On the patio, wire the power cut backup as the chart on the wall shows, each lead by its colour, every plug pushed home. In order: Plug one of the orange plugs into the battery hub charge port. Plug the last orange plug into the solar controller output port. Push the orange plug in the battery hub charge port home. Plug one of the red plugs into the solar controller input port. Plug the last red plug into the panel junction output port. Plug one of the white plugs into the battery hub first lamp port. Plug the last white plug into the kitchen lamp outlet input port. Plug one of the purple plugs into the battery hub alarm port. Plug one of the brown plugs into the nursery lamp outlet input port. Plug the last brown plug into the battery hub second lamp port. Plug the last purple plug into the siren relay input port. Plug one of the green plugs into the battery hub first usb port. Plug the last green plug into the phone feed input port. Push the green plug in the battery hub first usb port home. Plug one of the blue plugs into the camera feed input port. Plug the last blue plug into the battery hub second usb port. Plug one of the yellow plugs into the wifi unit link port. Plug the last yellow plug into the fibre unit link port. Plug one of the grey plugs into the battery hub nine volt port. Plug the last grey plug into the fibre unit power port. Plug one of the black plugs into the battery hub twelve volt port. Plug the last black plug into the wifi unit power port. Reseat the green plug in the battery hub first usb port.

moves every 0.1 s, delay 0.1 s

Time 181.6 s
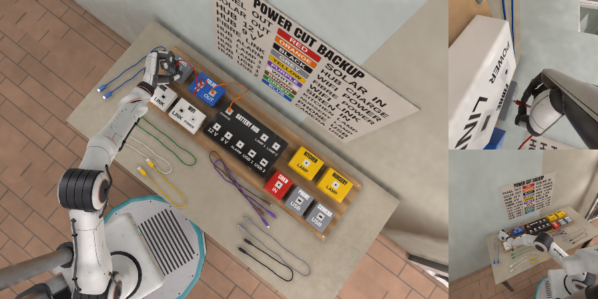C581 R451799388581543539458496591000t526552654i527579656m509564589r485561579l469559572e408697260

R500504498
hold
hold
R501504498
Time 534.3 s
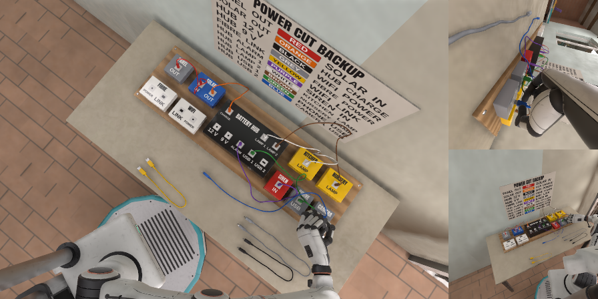C581 R590800236560541569425500566002t525550654i526582657m509564589r486561579l469559572e487721179

hold
R499501500
hold
hold
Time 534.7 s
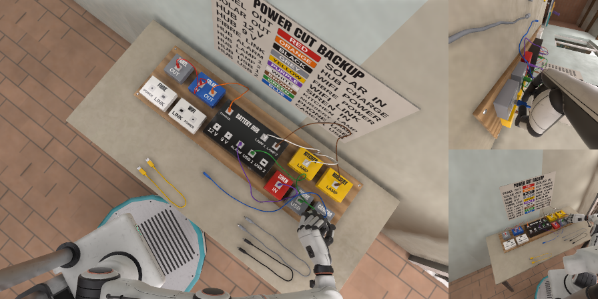C581 R590800236558542569424500564002t525550654i526582657m509564589r486561579l469559572e487723179

hold
hold
R500501499
R501501499
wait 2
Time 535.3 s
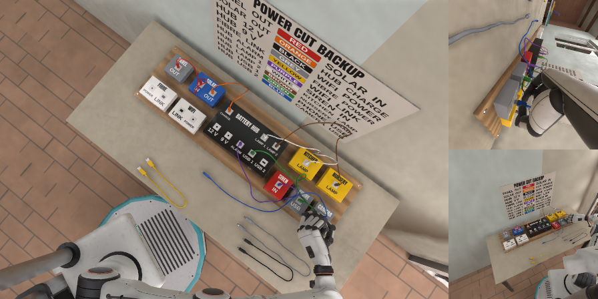C581 R590800236559542569424500565002t525550654i526582657m509564589r486561579l469559572e487723179

R498502500
hold
R499502500
R500502500
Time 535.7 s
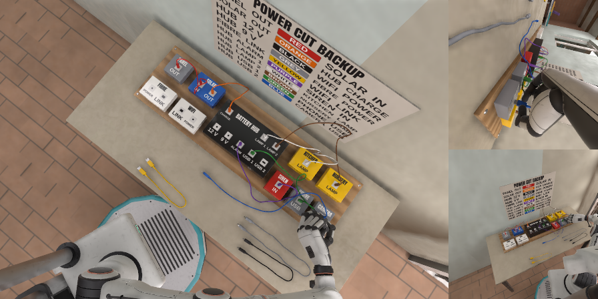C581 R590800236559542569424500565002t525550654i526582657m509564589r486561579l469559572e487723179

hold
R499502499
hold
R499503500
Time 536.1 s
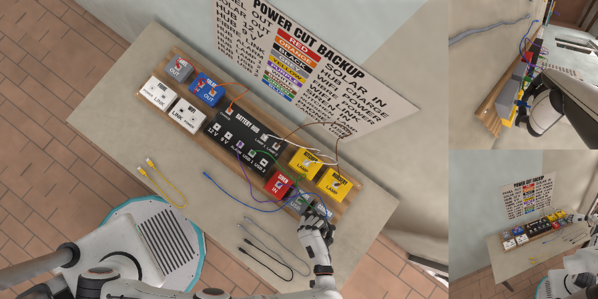C581 R590801236559542569424500565002t525550654i526582657m509564589r486561579l469559572e487723179

hold
R499500500t501506498i501494497
R499500500t501507498i501493497
hold
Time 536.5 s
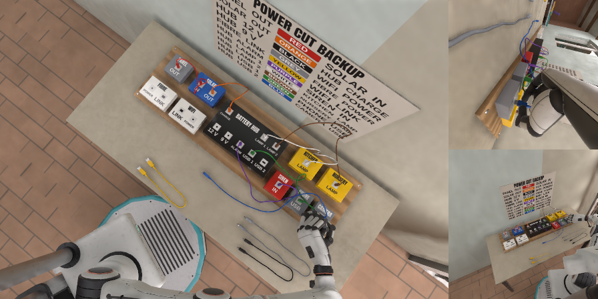C581 R590801236559542569424500565001t524551654i526582657m509564589r486561579l469559572e487723179

R500501500
Rt501506497i501492496
hold
hold
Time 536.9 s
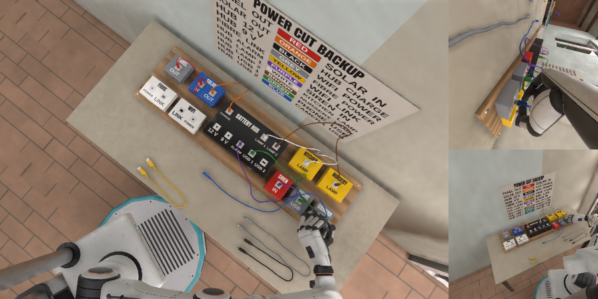C581 R590801236559542569424500565001t524551654i526583657m509564589r486561579l469559572e487723179

R499501500500501500500t500504498i501495497
R499501501500503500500
R499501501500504500500
R499501501500505500500t501505498i501494497
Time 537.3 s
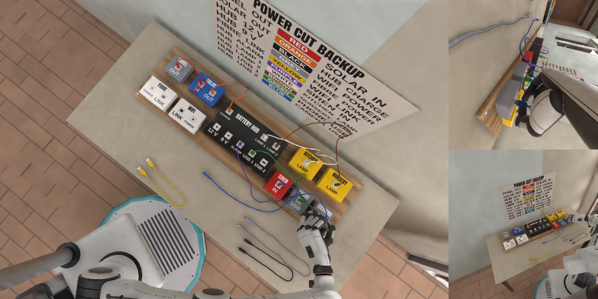C581 R590801236560542568425500566002t524550654i526582657m509564589r486561579l469559572e487722179

R499501500500504500500i501495498
R499501500500503500500
R499502500
hold
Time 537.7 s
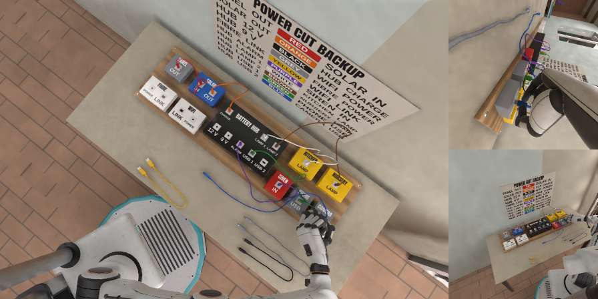C581 R590801236564542564429500571002t524550654i526582657m509564589r486561579l469559572e486718179

R499501501i501494497
Rt501506498i501493497
Rt501505498i501494497
Ri501495498
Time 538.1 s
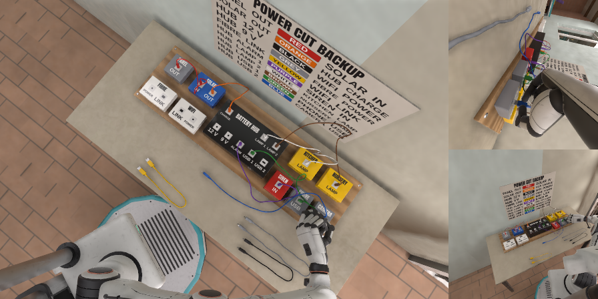C581 R590801236564542564429500571001t524550654i526582657m509564589r486561579l469559572e485717179

hold
hold
hold
hold
R499502500
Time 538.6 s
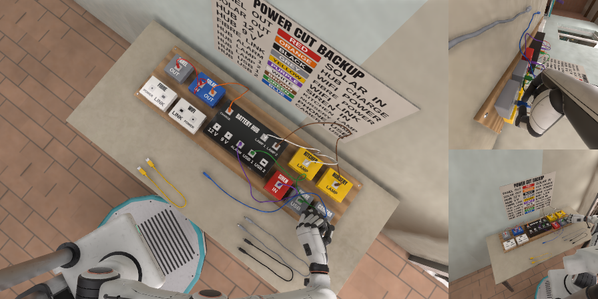C581 R590801236564542564429500571001t524550654i526582657m509564589r486561579l469559572e485717179

hold
R500502500
R500502500t501506498i501494497
Rt501507498i501493497
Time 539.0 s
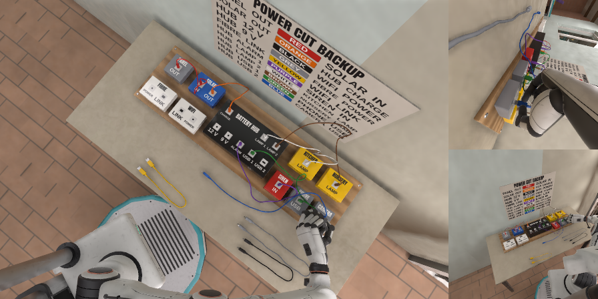C581 R590801236564542564429500571001t524551654i526582657m509564589r486561579l469559572e485717179

Rt501508497i501492496
Rt502509496i502491495
Rt502510496i502489495
hold
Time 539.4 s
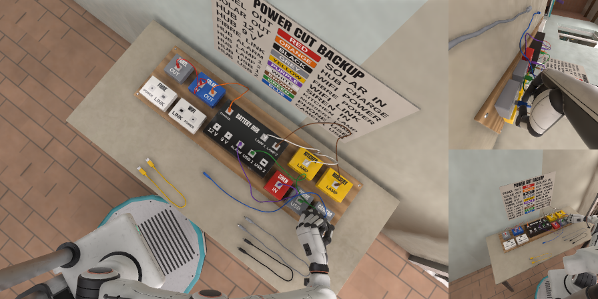C581 R590801236564542564429500571000t523551654i526582657m509564589r486561579l469559572e485717179

hold
R499501500i502489494
hold
R500501500501500501500t502509497i502490495
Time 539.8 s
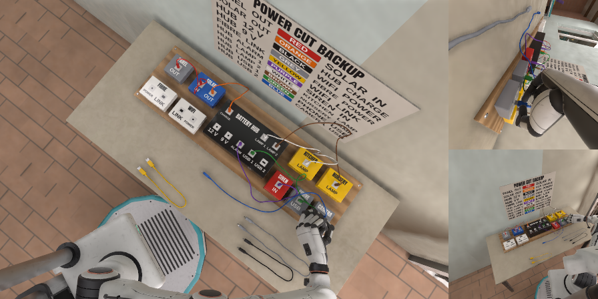C581 R590801236564542564429500571000t523551654i525582657m509564589r486561579l469559572e485717180

R500500499502500502500t501505498i501493497m500500499
R499500499502500503500i501494497
R499501500502500502500t501505498
hold
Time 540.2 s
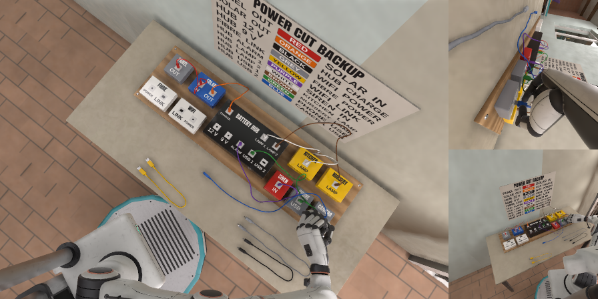C581 R590801236563543565429496571001t524551654i525582657m509564588r486561579l469559572e486719179

R500501500501500500500
Rm500500501
hold
hold
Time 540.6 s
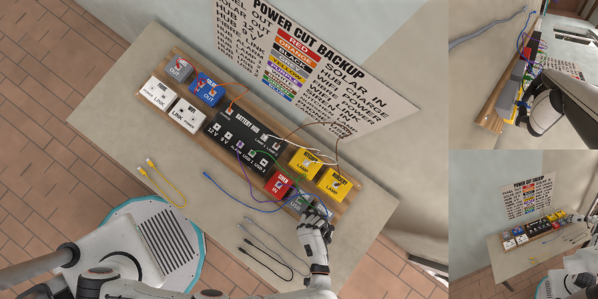C581 R590801236563542566429495571001t524551654i525582657m509564589r486561579l469559572e486720179

R499501499501502499500
R498501499501504499500
R498502499502505499500
R498503500502505499500t501507497i501493497
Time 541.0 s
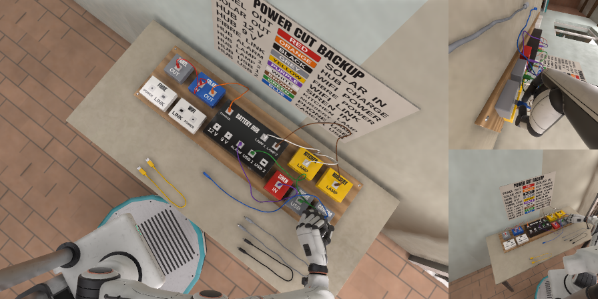C581 R590801236566541564432495573000t524551655i526581657m509564589r486561579l469559572e486718179

R498503499502505499500t501508497
R497503499502505499500t502509496i502491496
R498502499502505499500t502510495i502490495
R498502500501505499500t502511495i502489495
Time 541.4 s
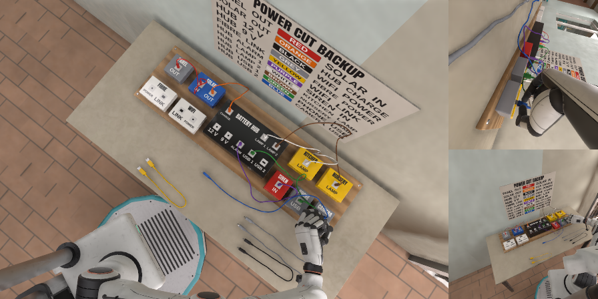C581 R590801235571537560438493578000t524551655i526581657m509564589r486561579l469559572e484715179

R498502499501505499500
R497502499502505499500
Rt502512494i502489494
hold
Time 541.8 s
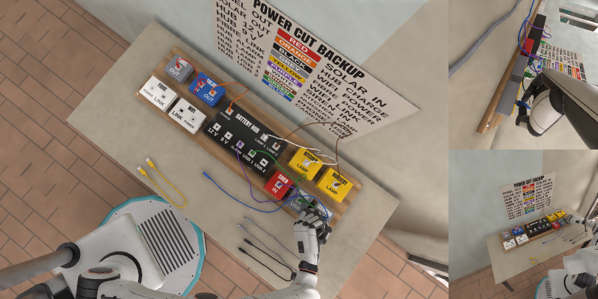C581 R590801235576535555444492582000t524551655i526580657m509564589r486561579l469559572e483711179

R499502500500500500500
hold
hold
hold
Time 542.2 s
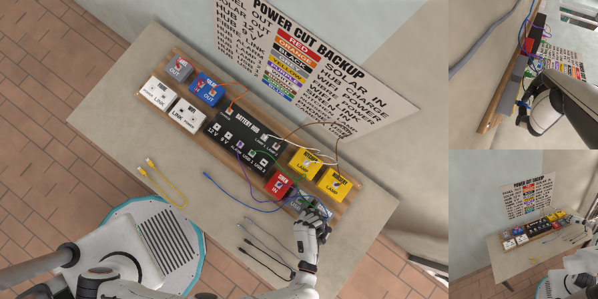C581 R590801235576534555444492583000t524551655i526580657m509564589r486561579l469559572e483711179

R498502500498500499500t502513494i502488494
R498503500497500498500
R498503500497500498500
R498503500497500499500
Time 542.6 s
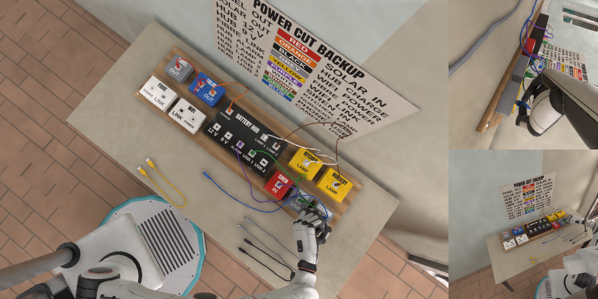C581 R590801235577534554444495583000t524552655i526580657m509564589r486561579l469559572e483710180

R498503501497499499500
R498503500497499498500
R498503500498500499500
hold
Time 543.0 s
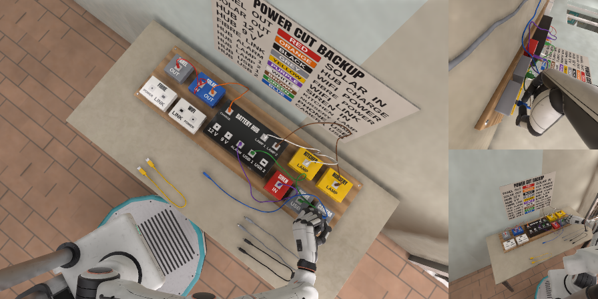C581 R590801236578534553444500583000t523552656i526580657m509564589r486561579l469559572e482708180

hold
R499504499
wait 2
R499504499500498500500t503514493i503487493
R499503499500495500500i503486493
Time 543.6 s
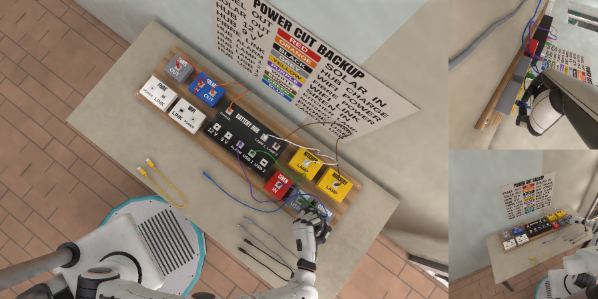C581 R590801236578534553444500583000t523552655i526580657m509564589r486561579l469559572e482708180

R499503499500492500500
R499504499500491501500
R500504498500492501500
R499504498500492500500
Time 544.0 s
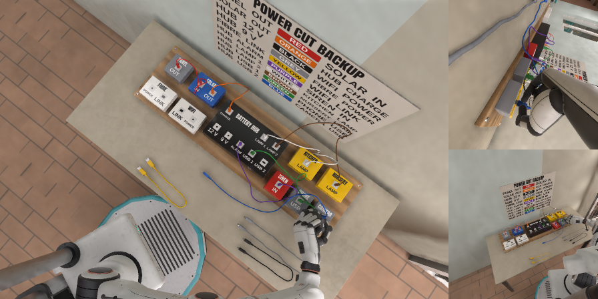C581 R590801236572534560436500577000t524552655i526581658m509564589r486561579l469559572e484713179

R499504499500491500500
R500504499500491500500
R499505498500493500500
R499504499
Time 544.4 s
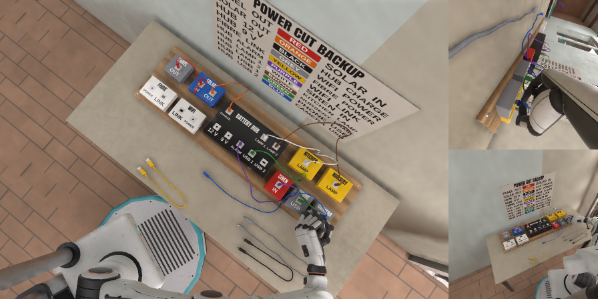C581 R590801236565534568427500569000t524552655i526581658m509564589r486561579l469559572e486720178

R499504499
hold
hold
hold
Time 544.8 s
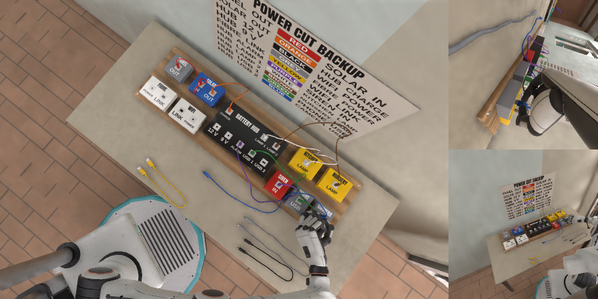C581 R590801236563534570426500567000t524552655i526581658m509564589r486561579l469559572e487722178

hold
hold
hold
hold
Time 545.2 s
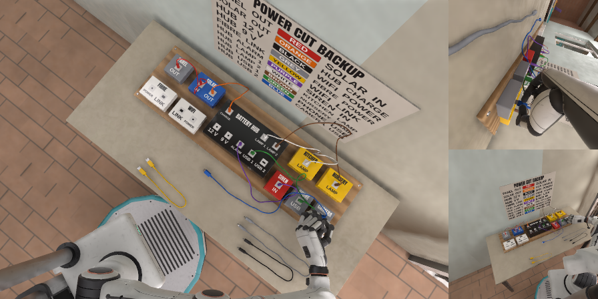C581 R590801236563534570426500567000t524552655i526581658m509564589r486561579l469559572e487722178

hold
hold
R498503499499502500500
R498503499499506500500
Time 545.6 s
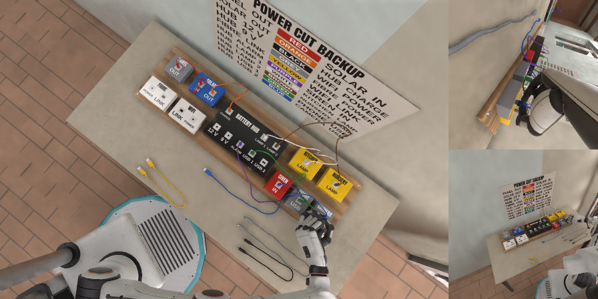C581 R590801236563534570426500567000t524552655i526581658m509564589r486561579l469559572e487722178

R498503499500508500500
R498502499500508500500
R498502499500508500500
R497502499500508501500
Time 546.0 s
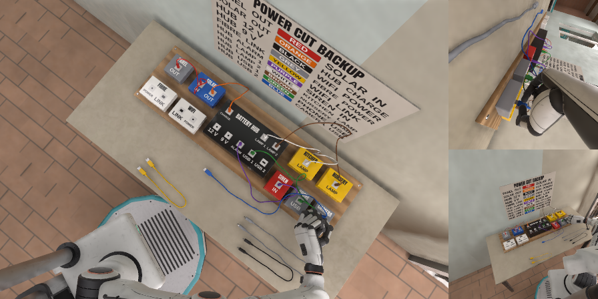C581 R590801236570534563433500574000t524552656i526581658m509564589r486561579l469559572e485715179

R497502499499508501500
R497502500499507500500
R497502500500508500500
R497502499500508500500
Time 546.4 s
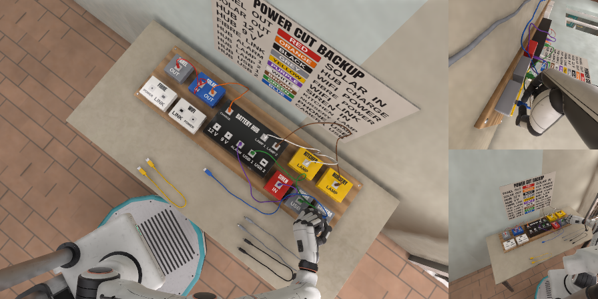C581 R590801236577534554442500582000t524552656i526580658m509564589r486561579l469559572e482709180

R497502499499508501500t502515492i502486492
R498502499499508501500
R498502500500508500500
R498502500500508500500
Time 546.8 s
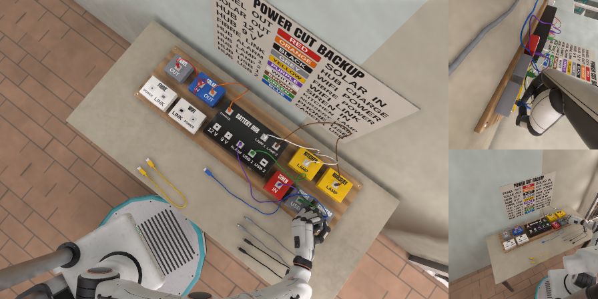C581 R590801235583535544453500588000t523552656i526580658m509564589r486561579l469559572e480704182

hold
R498502499499502500500
hold
R498503499
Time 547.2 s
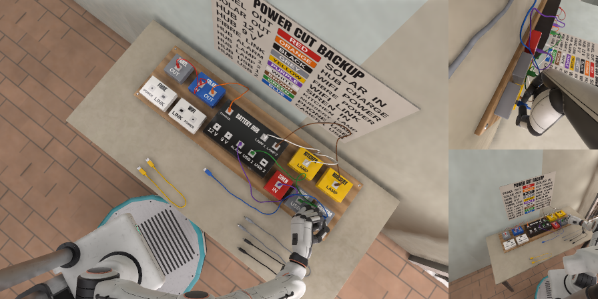C581 R590802235586534538459501591000t523552656i526580657m509564589r486561579l469559572e478701183

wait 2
R498502499500500501500t503516492i503485492
R498503499t503519490i503483490
hold
R499503499
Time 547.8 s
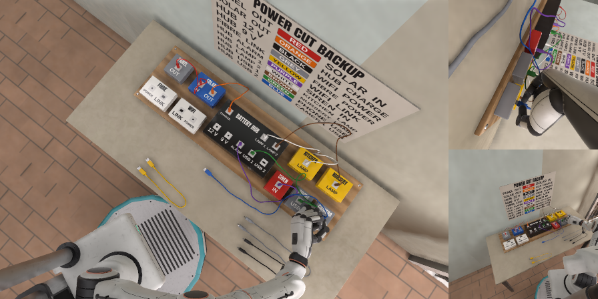C581 R590802235586535538460501592000t523552656i526580657m509564589r486561579l469559572e478701184

Ri504482490
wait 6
R499503500
hold
hold
hold
R499504499
R499505499501500501500
hold
hold
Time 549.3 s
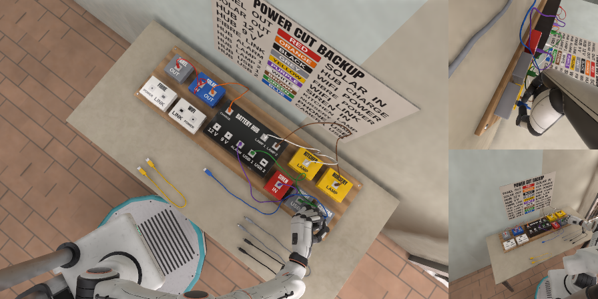C581 R590802235586535538460500592000t523552656i526580658m509564589r486561579l469559572e478701183

R499506500
R499506500501500501500
R499505500
R499505500500500501500
hold
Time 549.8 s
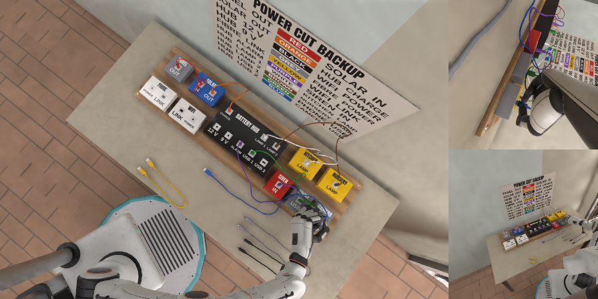C581 R590802235586535538460499592000t523552656i526580657m509564589r486561579l469559572e478701183

hold
hold
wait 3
R499506499501500499500
hold
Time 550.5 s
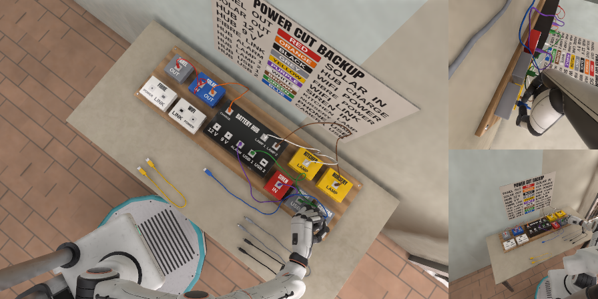C581 R590802235586535538460499592000t523552656i526580657m509564589r486561579l469559572e478701183

R498505499501500499500
R498505500501500498500
R498505500501500498500
R498505499501500498500
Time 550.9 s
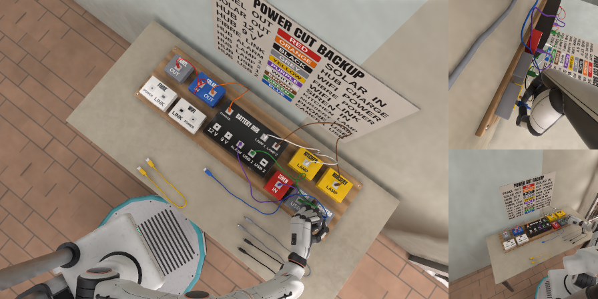C581 R590802235587532538460499592000t523552656i526580657m509564589r486561579l469559572e479702183

R498505499501500498500
R498505499501500498500
R498505499501499498500
hold
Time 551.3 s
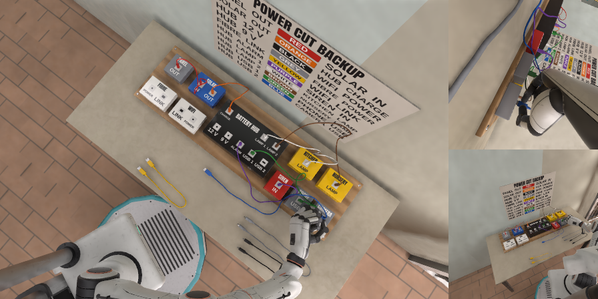C581 R590802235588528539460499592000t523552656i526580657m509564589r486561579l469559572e479703183

hold
R499505500500500500500
hold
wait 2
R499505500500501500500
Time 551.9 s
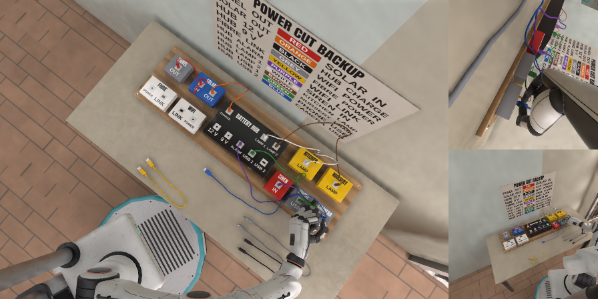C581 R590802235588527539460499591000t523552656i526580657m509564589r486561579l469559572e479703183

R499505500500502500500
R499505500500503501500
R499504500500503501500
R499504500499503500500
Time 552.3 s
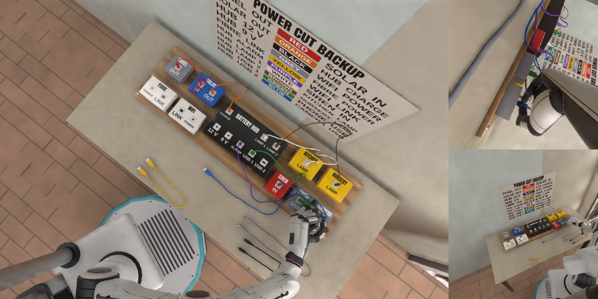C581 R590802235589527536463499593000t523552656i526580657m509564589r486561579l469559572e479702183

R499504500499503500500
R499504500500503500500
R499504500500503501500
R499504501499503501500
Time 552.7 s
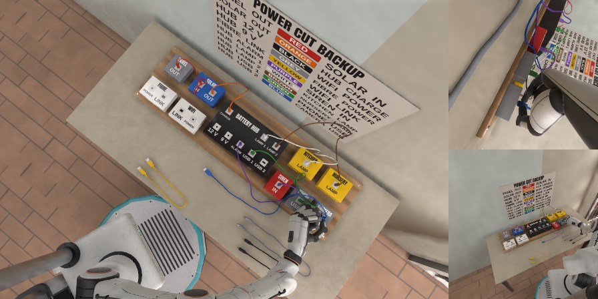C581 R590802235591527532467500594000t523552656i526580657m509564589r486561579l469559572e478701184

R499504501499503500500
R499504500500503500500
R499504500500503500500
R499505500500503500500
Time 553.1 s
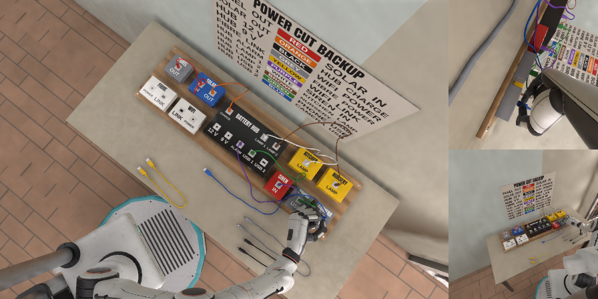C581 R590802235592528528471500596000t523552656i526579657m509564589r486561579l469559572e477700186

hold
R499504500
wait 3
R499504500499500501500
R499506500
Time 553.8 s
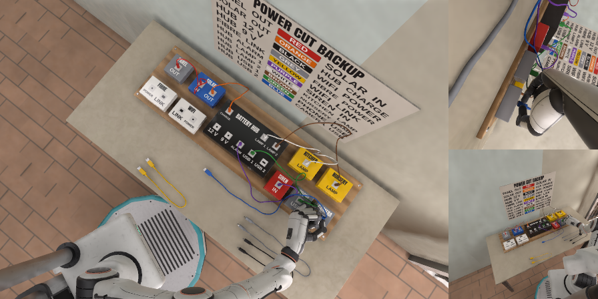C581 R590802235593527526473501596000t523552657i526579657m509564589r486561579l469559572e477699186

R499507500499501501500
hold
R499506500499501501500
R499507500499501501500
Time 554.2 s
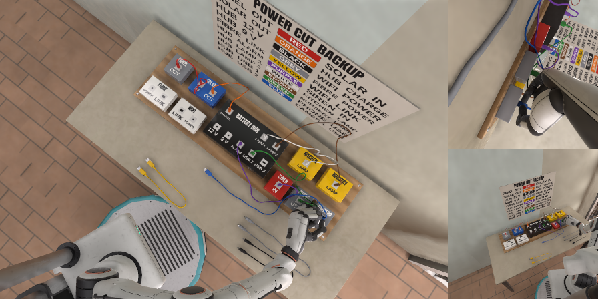C581 R590803235593528525473502596000t523552657i526579657m509564589r486561579l469559572e477699187

hold
R499507500
hold
R499507500
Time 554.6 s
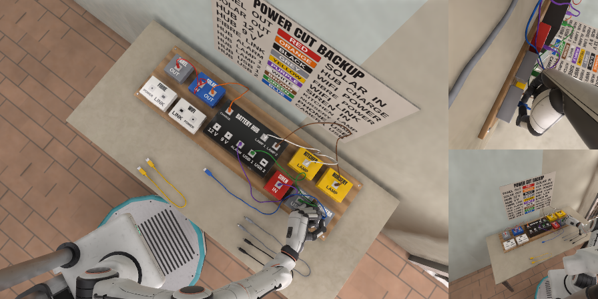C581 R590803235593529524474503597000t523552657i526579657m509564589r486561579l469559572e477698187

R499508500
hold
hold
hold
R499508500
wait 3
